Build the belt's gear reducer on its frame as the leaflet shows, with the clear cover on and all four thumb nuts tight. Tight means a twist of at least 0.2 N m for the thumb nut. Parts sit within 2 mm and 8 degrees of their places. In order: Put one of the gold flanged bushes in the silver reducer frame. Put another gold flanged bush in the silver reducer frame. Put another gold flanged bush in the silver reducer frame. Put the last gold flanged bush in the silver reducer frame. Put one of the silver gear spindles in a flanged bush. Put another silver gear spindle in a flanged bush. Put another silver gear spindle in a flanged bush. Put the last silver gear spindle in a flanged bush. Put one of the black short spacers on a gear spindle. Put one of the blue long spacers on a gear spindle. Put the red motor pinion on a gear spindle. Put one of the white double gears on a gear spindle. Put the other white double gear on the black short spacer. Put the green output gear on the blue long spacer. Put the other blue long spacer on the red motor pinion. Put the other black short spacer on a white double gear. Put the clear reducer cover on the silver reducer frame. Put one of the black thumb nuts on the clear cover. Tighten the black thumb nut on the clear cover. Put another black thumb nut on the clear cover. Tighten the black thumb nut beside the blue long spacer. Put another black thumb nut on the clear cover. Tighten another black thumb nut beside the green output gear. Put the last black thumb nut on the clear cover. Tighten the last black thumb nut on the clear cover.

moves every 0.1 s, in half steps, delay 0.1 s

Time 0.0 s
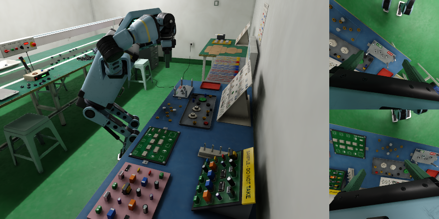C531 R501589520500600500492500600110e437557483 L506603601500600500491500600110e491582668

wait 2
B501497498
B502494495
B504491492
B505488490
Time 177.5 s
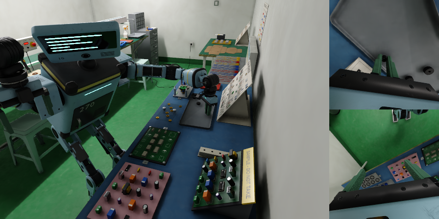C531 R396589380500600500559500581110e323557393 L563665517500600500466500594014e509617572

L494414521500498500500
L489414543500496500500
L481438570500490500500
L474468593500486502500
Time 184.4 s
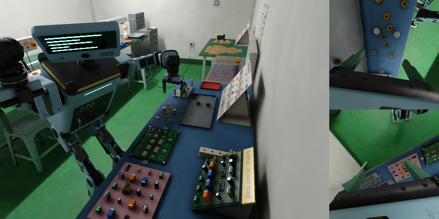C531 R396588380500600500559500581110e323557393 L508647539500600500410500544110e490608612

L476548442500492500500e532520462
L486558467
L495552487
L498538496498500500500
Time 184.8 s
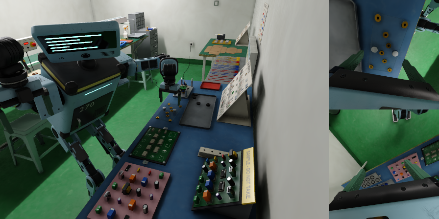C531 R396589380500600500559500581110e323557393 L505658530500600500409500540110e495612606

L498522500
L500508500
hold
L502500500
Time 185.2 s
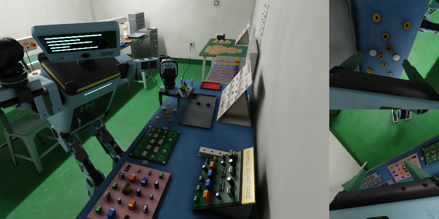C531 R396589380500600500559500581110e323557393 L505661530500600500409500540110e494612606

hold
hold
hold
L498506500
L496514500500498500500
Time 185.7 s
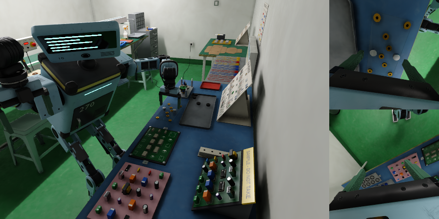C531 R396589380500600500559500581110e323557393 L505661530500600500409500540110e494612606

L496524500
L498530500500498500500
L500526500
L500518500
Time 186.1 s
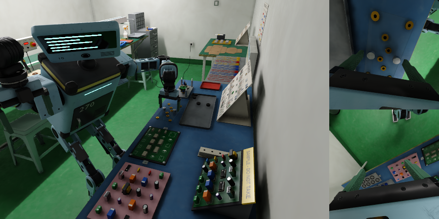C531 R396589380500600500559500581110e323557393 L504667530500600500408500539110e494614606

L500510500
hold
hold
L500500500500500500460
L500500500500500500460
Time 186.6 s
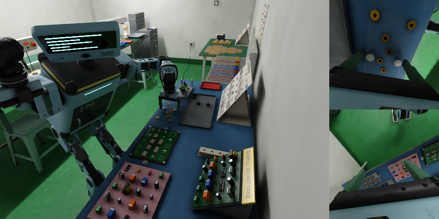C531 R396589380500600500559500581110e323557393 L504668530500600500408500539110e494614607

L500500500500500500460
L500500500500500500460
L500500500500500500490
L500500500500500500490
L500500500500500500490
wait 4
L500490500
